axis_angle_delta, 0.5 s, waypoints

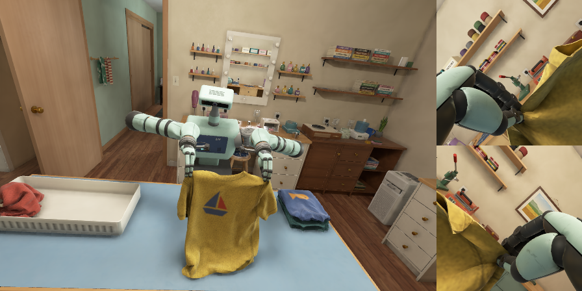R 665 -106 1144, 62 1 -78, 78 2 62, 0, tips 14 39 102, 19 47 105, 7 45 104. L 658 168 1141, 62 2 -79, -79 -1 -62, 0, tips 14 -36 103, 19 -46 106, 5 -42 103. Base. Camera 1236 -79 1514, -91 10 -41, 6 99 11

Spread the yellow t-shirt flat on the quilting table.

right position: -5.4 -0.3 -5.3; rotation: -0.10 0.99 0.04 3.3; thumb: 0.4 3.0 -2.1; index: -0.3 -2.5 -1.4; middle: -0.2 -1.1 -0.6
left position: -5.4 -0.1 -5.3; rotation: -0.02 1.00 -0.01 2.8; thumb: 0.5 -3.5 -2.4; index: -0.4 2.7 -1.6; middle: -0.1 0.9 -0.6
base: 0.0 0.0 0.0
